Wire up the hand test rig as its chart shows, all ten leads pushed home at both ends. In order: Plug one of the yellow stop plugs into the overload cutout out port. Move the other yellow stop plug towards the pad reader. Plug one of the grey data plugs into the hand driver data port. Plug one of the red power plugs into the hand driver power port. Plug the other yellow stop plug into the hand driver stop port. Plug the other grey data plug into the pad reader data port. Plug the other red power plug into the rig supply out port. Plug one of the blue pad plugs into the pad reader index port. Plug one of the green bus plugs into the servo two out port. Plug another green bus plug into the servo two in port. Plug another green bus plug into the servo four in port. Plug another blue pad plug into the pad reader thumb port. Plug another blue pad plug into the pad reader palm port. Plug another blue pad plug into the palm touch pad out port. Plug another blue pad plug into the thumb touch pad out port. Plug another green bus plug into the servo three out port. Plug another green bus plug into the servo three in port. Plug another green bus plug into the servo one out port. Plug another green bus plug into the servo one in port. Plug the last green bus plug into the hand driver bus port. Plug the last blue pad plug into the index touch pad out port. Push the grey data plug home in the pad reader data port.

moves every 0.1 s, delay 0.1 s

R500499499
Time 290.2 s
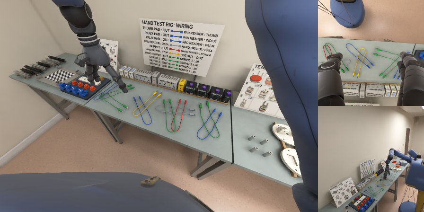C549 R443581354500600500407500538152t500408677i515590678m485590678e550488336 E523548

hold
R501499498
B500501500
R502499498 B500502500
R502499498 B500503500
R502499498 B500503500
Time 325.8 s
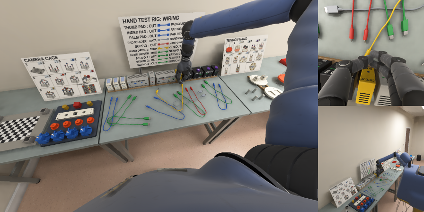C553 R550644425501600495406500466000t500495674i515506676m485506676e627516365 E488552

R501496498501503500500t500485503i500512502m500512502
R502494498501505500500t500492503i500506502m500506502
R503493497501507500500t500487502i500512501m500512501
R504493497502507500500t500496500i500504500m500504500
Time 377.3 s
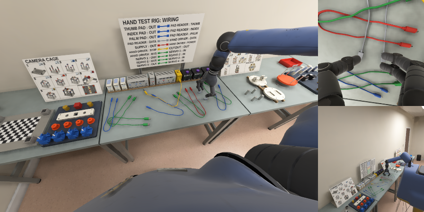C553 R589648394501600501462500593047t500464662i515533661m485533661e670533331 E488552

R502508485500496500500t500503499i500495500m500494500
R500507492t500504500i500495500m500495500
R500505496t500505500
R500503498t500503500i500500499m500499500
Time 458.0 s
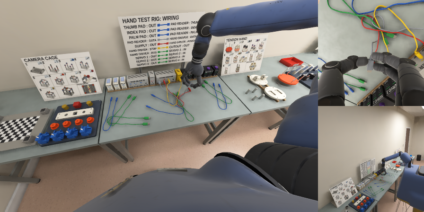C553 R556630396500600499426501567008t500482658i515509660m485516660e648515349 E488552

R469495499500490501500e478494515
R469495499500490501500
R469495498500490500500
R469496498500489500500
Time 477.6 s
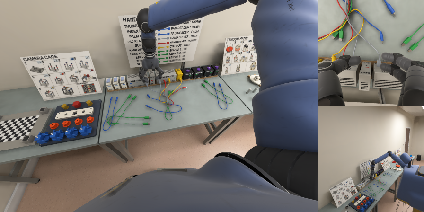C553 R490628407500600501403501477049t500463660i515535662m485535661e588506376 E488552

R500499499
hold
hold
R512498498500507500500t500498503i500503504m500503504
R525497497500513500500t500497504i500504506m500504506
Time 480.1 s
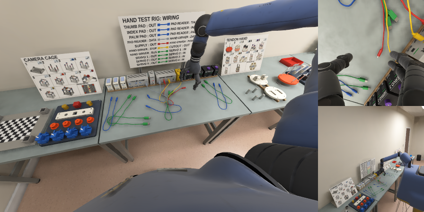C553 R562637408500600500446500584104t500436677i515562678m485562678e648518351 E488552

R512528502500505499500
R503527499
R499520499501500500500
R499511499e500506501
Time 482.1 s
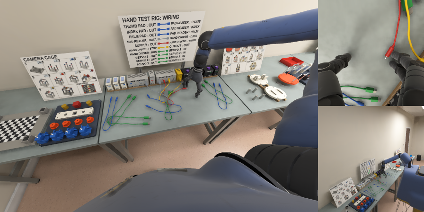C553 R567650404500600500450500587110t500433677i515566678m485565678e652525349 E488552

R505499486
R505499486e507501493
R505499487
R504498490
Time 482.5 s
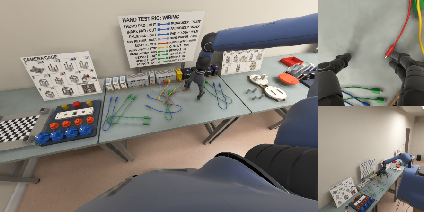C553 R570650398500600500450500587110t500433677i515566678m485565678e656526345 E488552

R502498493
hold
hold
hold
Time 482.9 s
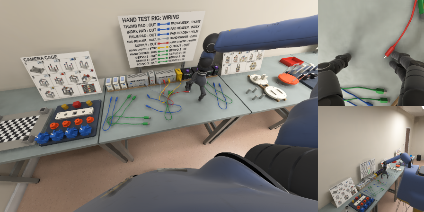C553 R571650396500600500450500587110t500433677i515566678m485565678e658526344 E488552

R499497500t500501500i500499500m500499500
R499495501t500502500i500497500m500498500
R497491503t500502500
R494488505500499500500t500505500i500497500m500497500
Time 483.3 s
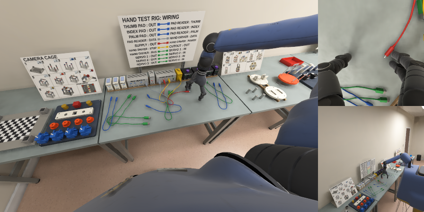C553 R571649396500600500450500587108t500434677i515565678m485565678e657526344 E488552

R491490507500497500500t500510500i500490500m500490500
R488494508500496500500t500503500i500497500m500497500
R485497508500494500500t500499500i500498500m500498500
R485499509500493500500t500505500i500493500m500493500
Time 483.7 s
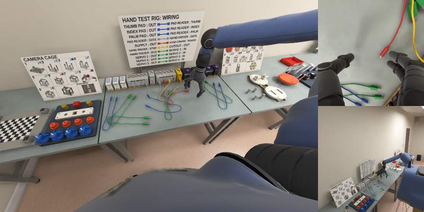C553 R567646400500600500446500584095t500441677i515558678m485558678e653523348 E488552

R486500509500494500500t500509500i500488500m500488500e486496512
R488501507501496500500t500510500i500488498m500488498
R493502503501497500500t500509498i500488491m500488491
R497503500t500511490i500488485m500488485
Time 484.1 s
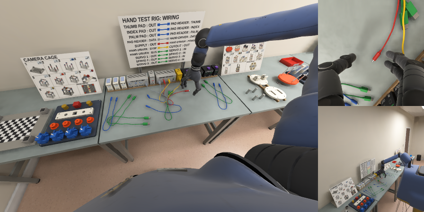C553 R562647403500600500440500580078t500448677i515548678m485548678e648522351 E488552

R499502500t500511486i500489485m500488485
R499501499t500512486i500490491m500490491
Rt500509491i500490496m500490496
Ri500494499m500494499
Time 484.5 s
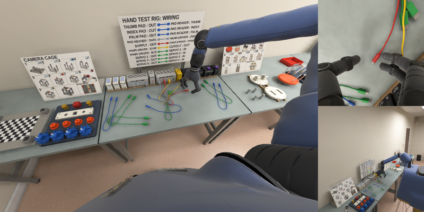C553 R561648404500600500439500579048t500463663i515533661m485532661e647523352 E488552

Rt500504499i500494500m500494500
Rt500504500i500496500m500496500
Rt500506500
Rt500505499i500499499m500499499
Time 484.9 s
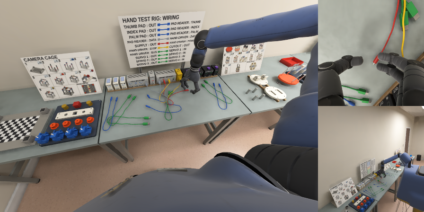C553 R561649404500600500439500579032t500470659i515525660m485525660e648523352 E488552

Rt500507497i500496498m500496498
Rt500499500i500499500m500499500
Rt500501499i500497499m500497499
Rt500499502i500502501m500502501
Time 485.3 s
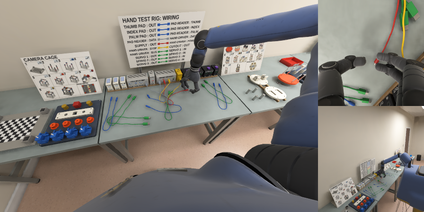C553 R561649404500600500439500579024t500475657i515522659m485522659e648523352 E488552

Rt500500501
Ri500502501
hold
hold
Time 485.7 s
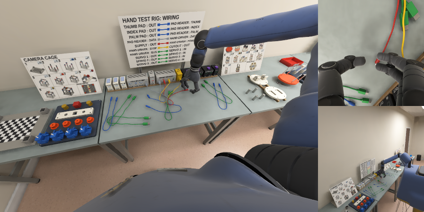C553 R561649404500600500439500579026t500475658i515523660m485523660e648523352 E488552

hold
hold
hold
hold
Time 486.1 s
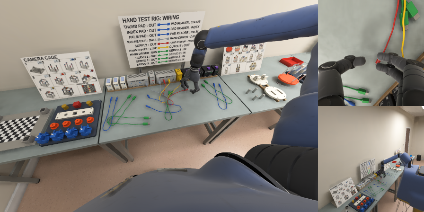C553 R561649404500600500439500579026t500475658i515523660m485523660e648523352 E488552

hold
hold
hold
hold
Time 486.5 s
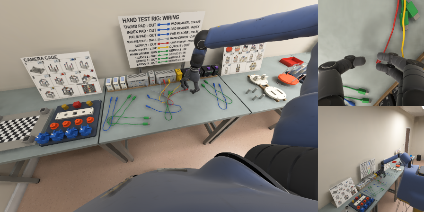C553 R561649404500600500439500579026t500475658i515523660m485523660e648523352 E488552

hold
hold
hold
hold
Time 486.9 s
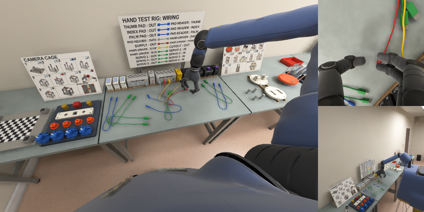C553 R561649404500600500439500579026t500475658i515523660m485523660e648523352 E488552

hold
hold
hold
hold
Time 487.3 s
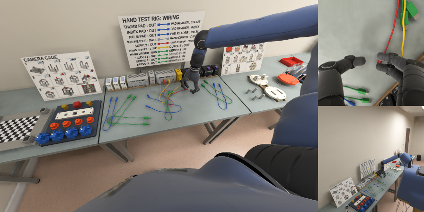C553 R561649404500600500439500579026t500475658i515523660m485523660e648523352 E488552

hold
hold
hold
hold
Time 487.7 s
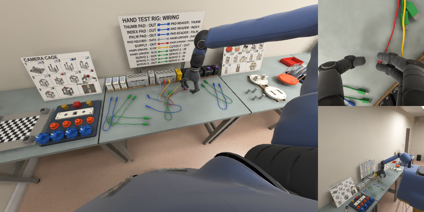C553 R561649404500600500439500579026t500475658i515523660m485523660e648523352 E488552

hold
hold
hold
hold
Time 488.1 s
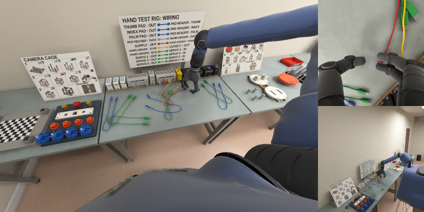C553 R561649404500600500439500579026t500475658i515523660m485523660e648523352 E488552

hold
hold
hold
hold
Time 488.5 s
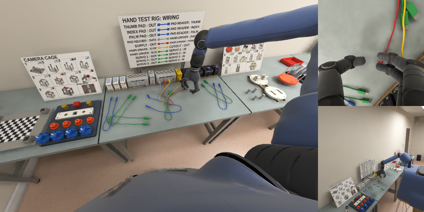C553 R561649404500600500439500579026t500475658i515523660m485523660e648523352 E488552

hold
hold
hold
hold
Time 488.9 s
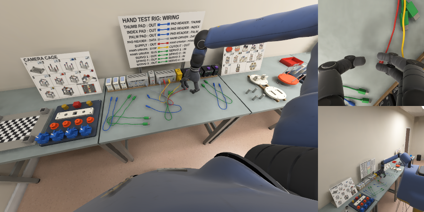C553 R561649404500600500439500579026t500475658i515523660m485523660e648523352 E488552

hold
hold
hold
hold
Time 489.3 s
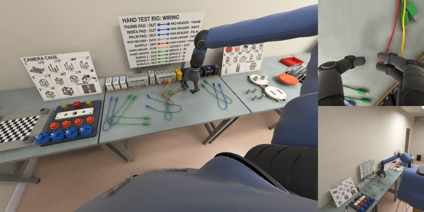C553 R561649404500600500439500579026t500475658i515523660m485523660e648523352 E488552

hold
hold
hold
hold
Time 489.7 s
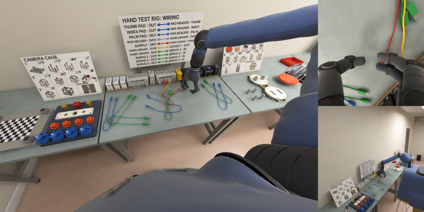C553 R561649404500600500439500579026t500475658i515523660m485523660e648523352 E488552

hold
hold
hold
hold
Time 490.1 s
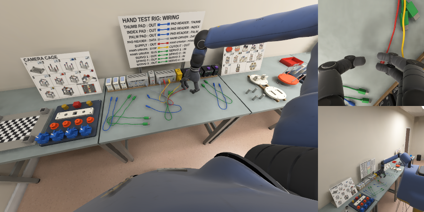C553 R561649404500600500439500579026t500475658i515523660m485523660e648523352 E488552

hold
hold
hold
hold
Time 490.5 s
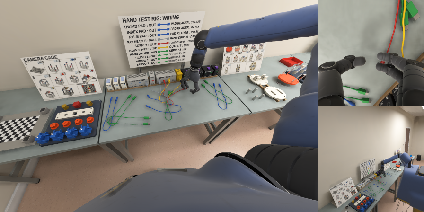C553 R561649404500600500439500579026t500475658i515523660m485523660e648523352 E488552

hold
hold
hold
hold
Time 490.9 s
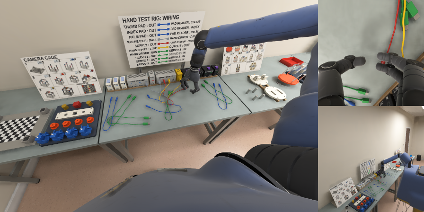C553 R561649404500600500439500579026t500475658i515523660m485523660e648523352 E488552

hold
hold
hold
hold
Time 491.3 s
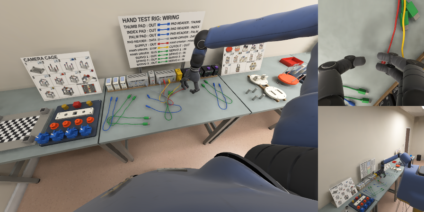C553 R561649404500600500439500579026t500475658i515523660m485523660e648523352 E488552

hold
hold
hold
hold
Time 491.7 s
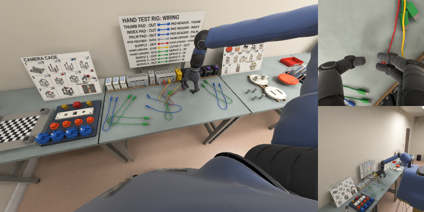C553 R561649404500600500439500579026t500475658i515523660m485523660e648523352 E488552

hold
hold
hold
hold
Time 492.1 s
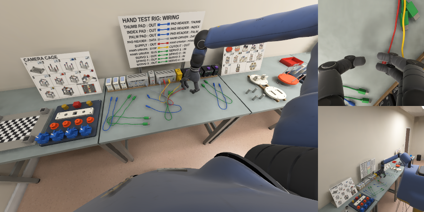C553 R561649404500600500439500579026t500475658i515523660m485523660e648523352 E488552

hold
hold
hold
hold
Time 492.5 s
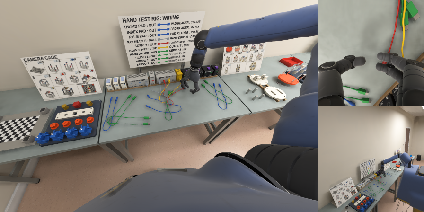C553 R561649404500600500439500579026t500475658i515523660m485523660e648523352 E488552

hold
hold
hold
hold
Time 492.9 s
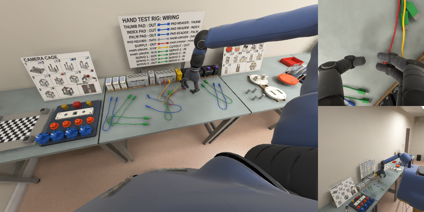C553 R561649404500600500439500579026t500475658i515523660m485523660e648523352 E488552

hold
hold
hold
hold
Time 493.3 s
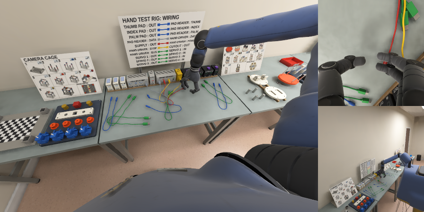C553 R561649404500600500439500579026t500475658i515523660m485523660e648523352 E488552

hold
hold
hold
hold
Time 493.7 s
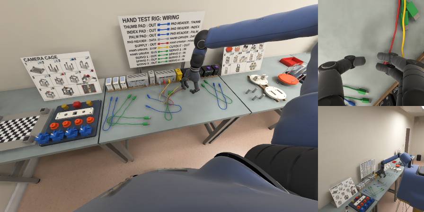C553 R561649404500600500439500579026t500475658i515523660m485523660e648523352 E488552

hold
hold
hold
hold
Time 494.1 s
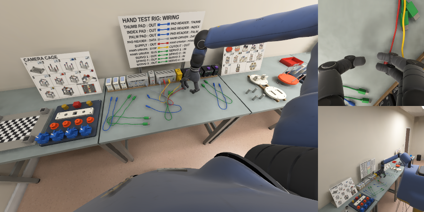C553 R561649404500600500439500579026t500475658i515523660m485523660e648523352 E488552

hold
hold
hold
hold
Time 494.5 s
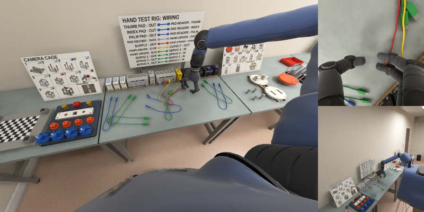C553 R561649404500600500439500579026t500475658i515523660m485523660e648523352 E488552

hold
hold
hold
hold
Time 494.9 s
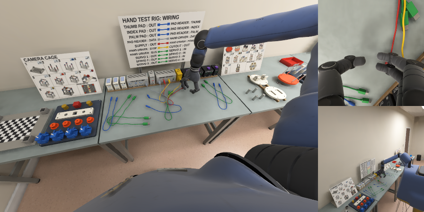C553 R561649404500600500439500579026t500475658i515523660m485523660e648523352 E488552

hold
hold
hold
hold
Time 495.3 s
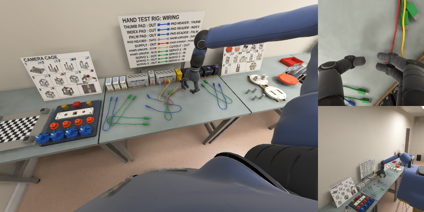C553 R561649404500600500439500579026t500475658i515523660m485523660e648523352 E488552

hold
hold
hold
hold
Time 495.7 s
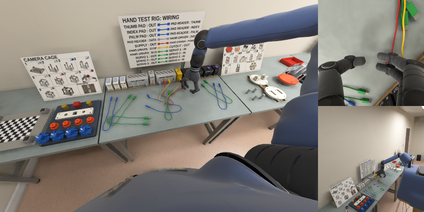C553 R561649404500600500439500579026t500475658i515523660m485523660e648523352 E488552

hold
hold
hold
hold
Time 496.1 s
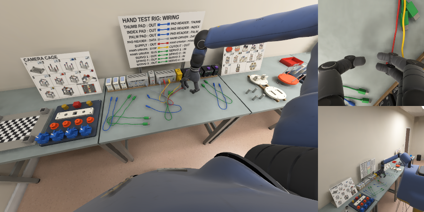C553 R561649404500600500439500579026t500475658i515523660m485523660e648523352 E488552

hold
hold
hold
hold
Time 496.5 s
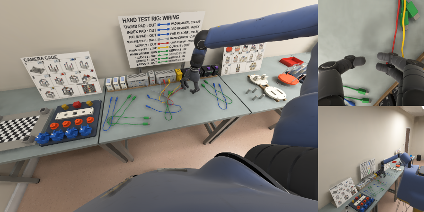C553 R561649404500600500439500579026t500475658i515523660m485523660e648523352 E488552

hold
hold
hold
hold
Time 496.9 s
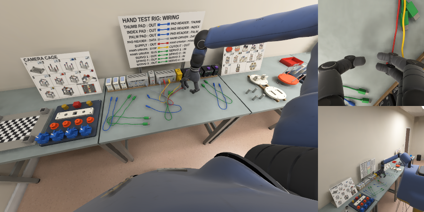C553 R561649404500600500439500579026t500475658i515523660m485523660e648523352 E488552

hold
hold
hold
hold
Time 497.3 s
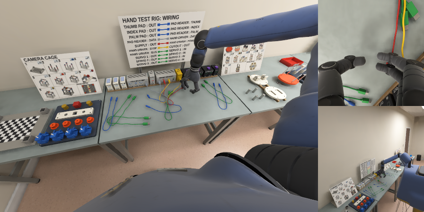C553 R561649404500600500439500579026t500475658i515523660m485523660e648523352 E488552

hold
hold
hold
hold
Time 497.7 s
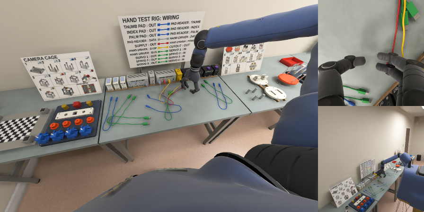C553 R561649404500600500439500579026t500475658i515523660m485523660e648523352 E488552

hold
hold
hold
R500498499500501500500t500498500i500503500m500503500
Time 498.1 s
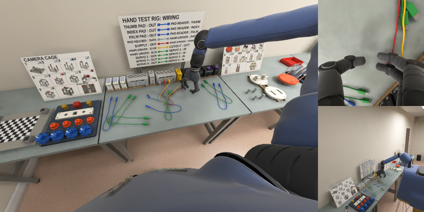C553 R561649404500600500439500579026t500475658i515523660m485523660e648523352 E488552

R500497499500502500500t500496500i500504500m500504500
R499495500500504499500t500491501i500509500m500509500
R499493500500505499500t500497500i500503500m500503500
R499491500500506500500t500492502i500509504m500509504
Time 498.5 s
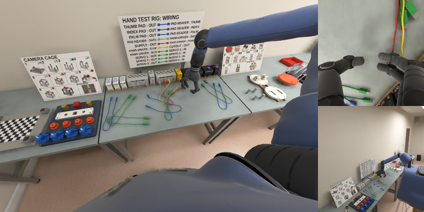C553 R561648404500600500441500581035t500471659i515528660m485528660e647523352 E488552

R501491499500508500500t500498501i500502500m500502500
R501492498500508500500t500494504i500509508m500509508
R500494499500508500500t500495505i500507506m500507506
R499496499500508500500t500488514i500513514m500513514
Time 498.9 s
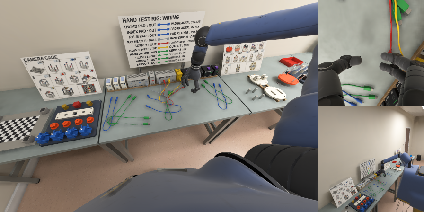C553 R562645404500600500450500587047t500465661i515535663m485535663e648522351 E488552

R499496499500508500500t500492509i500502503m500502503
R499496499500508500500t500490509i500507507m500507507
R500496499500508500500t500497501i500499500m500499500e499498499
R500497499500507499500t500496502i500508504m500508504
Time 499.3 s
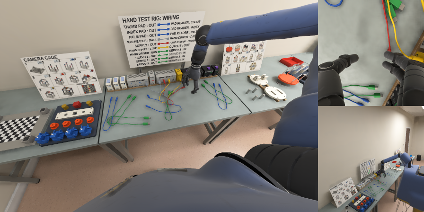C553 R562644404500600500462500592069t500453674i515544674m485544674e649522351 E488552

R499496499501506499500t500485502i500516503m500516503
R499497499501504500500t500478502i500524503m500524503
R500498499500502500500t500476501i500527501m500527501
Rt500481499
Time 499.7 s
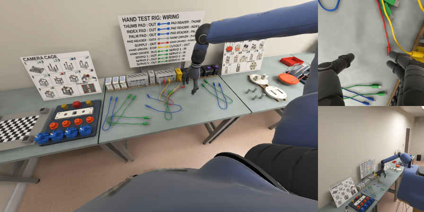C553 R562642404501600500470500595101t500437677i515561679m485561679e649521351 E488552

Rt500488499i500510499m500510499
R499500499
R499502499
R499504499i500501500m500501500
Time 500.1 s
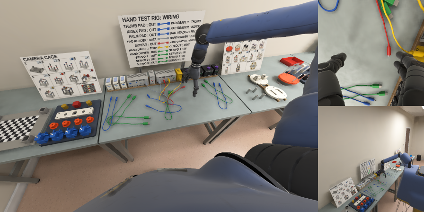C553 R562642404501600500471500596138t500419676i515580678m485580678e648521351 E488552

R499506499
R499507499
R499508499
R500508499
